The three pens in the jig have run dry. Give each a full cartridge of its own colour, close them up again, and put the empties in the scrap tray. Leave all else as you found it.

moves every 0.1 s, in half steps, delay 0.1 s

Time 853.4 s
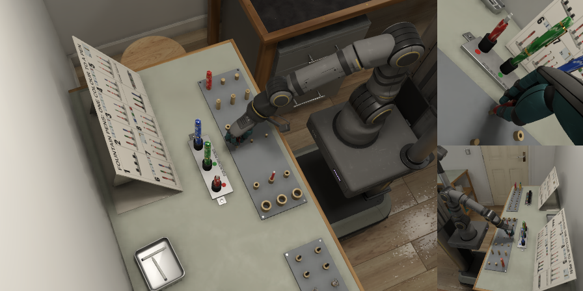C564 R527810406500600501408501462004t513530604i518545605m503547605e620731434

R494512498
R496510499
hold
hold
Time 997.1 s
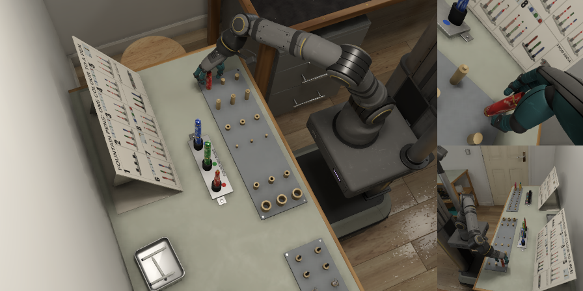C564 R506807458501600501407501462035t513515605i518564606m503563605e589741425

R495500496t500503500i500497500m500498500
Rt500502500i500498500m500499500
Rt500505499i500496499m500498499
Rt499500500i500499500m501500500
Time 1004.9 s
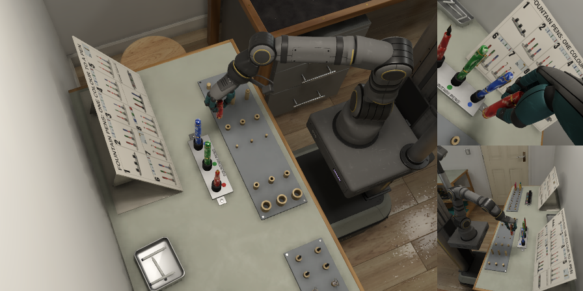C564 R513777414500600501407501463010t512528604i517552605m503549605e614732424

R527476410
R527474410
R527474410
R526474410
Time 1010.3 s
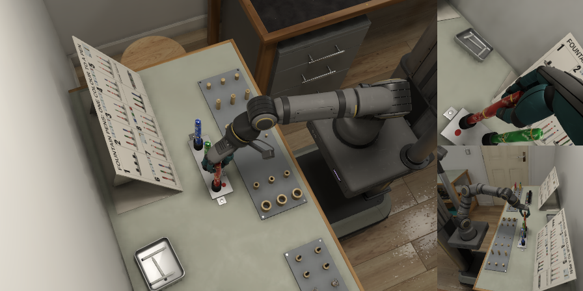C564 R512783374500600499407500462010t512528604i517552605m503549605e611740402

R499514502
R499514502
R499512502
R499514502
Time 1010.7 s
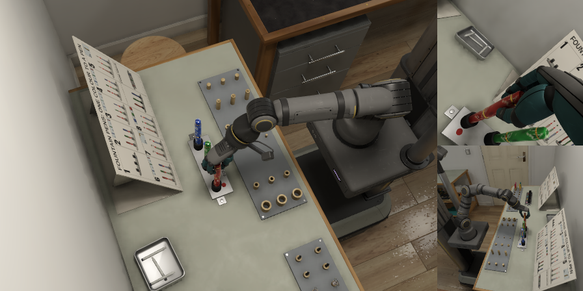C564 R512785374500600499407500462010t512528604i517552605m503549605e611740402

R498514501
R498516501
R498516501
R499516502
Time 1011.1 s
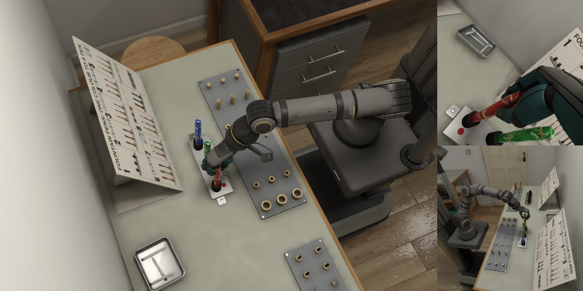C564 R512788374500600499407500462010t512528604i517552605m503549605e611740402

R499512502
hold
hold
R500504500
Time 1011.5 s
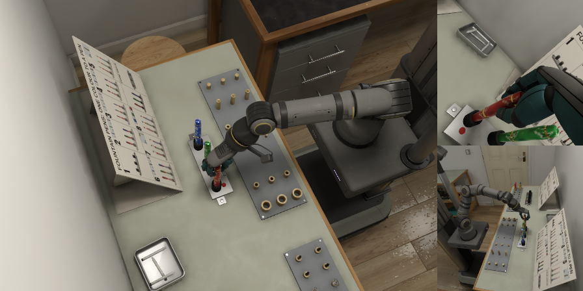C564 R512789374500600499407500462010t512528604i517552605m503549605e611740402

Rt501515495i500488495m501497499
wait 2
Rt500508498i499494498m500499499
R500500500t500501500i499500500m499500500
Rt500499500i499501500m500501500
R500498500t500499500i500502500m500501500
R499488502t500498500i500502500m500502500
R499474502t500498500i500502500m500503500
R498450501t500492500i500508500m500512500e497504497
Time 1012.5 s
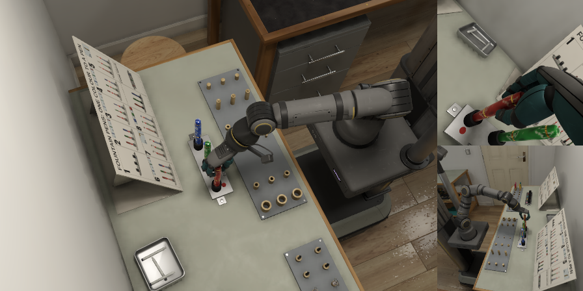C564 R512789374500600499407500462015t512525604i518554605m503551605e612740402

R496432499t501487500i500513500m500516500
R496422499502500499500t501483500i500517500m500518500
R499422502t501482500i500518500m500517500
R512430508t500481500i500518500m500517500
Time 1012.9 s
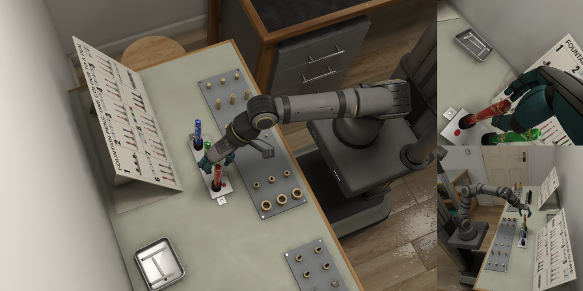C564 R512780374500600500407500462041t513513605i518567605m503567605e611741402

R528438511502500501500t500482499i500516499m500518500
R550450513
R567460514
R576472519e570476536
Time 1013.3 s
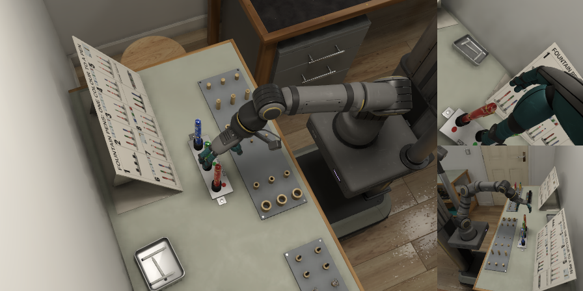C564 R515770375500600501407500462081t513492604i518588604m503588606e613739404

R578478524501500498500
R581482523
R583480521
R586480518
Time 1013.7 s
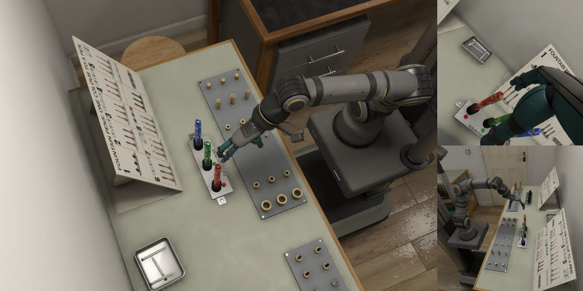C564 R527765378500600501407500462081t513490603i518589604m503590605e624736409

R585478518
R575480515
R561480512
R545486510
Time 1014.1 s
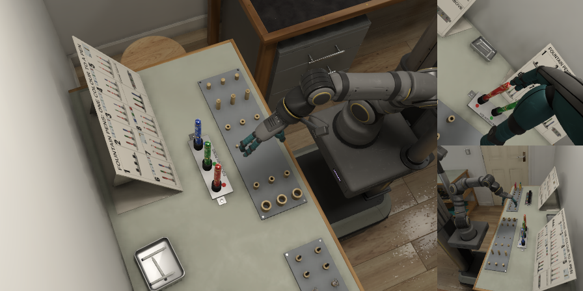C564 R541762381500600501407500462081t513490603i518589604m503590605e637738408

R531490507
R517494505
hold
hold
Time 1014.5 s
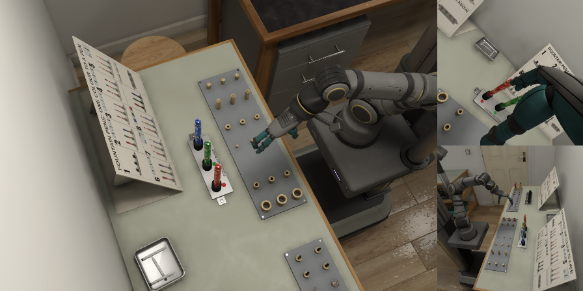C564 R547760382500600501407501462081t513490603i518589604m503590605e642740407

hold
hold
hold
hold
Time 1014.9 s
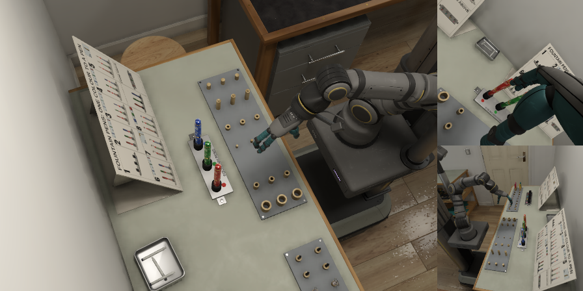C564 R547760382500600501407501462081t513490603i518589604m503590605e642740407

hold
hold
hold
hold
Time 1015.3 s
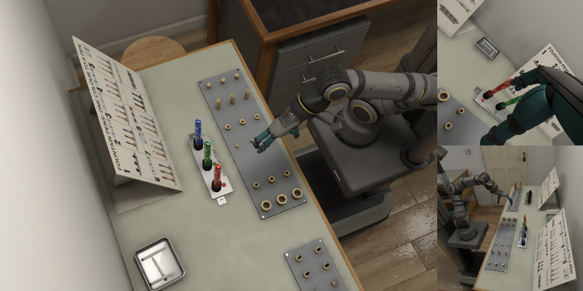C564 R547760382501600501407501462081t513490603i518589604m503590605e642740407

hold
hold
hold
hold
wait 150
done
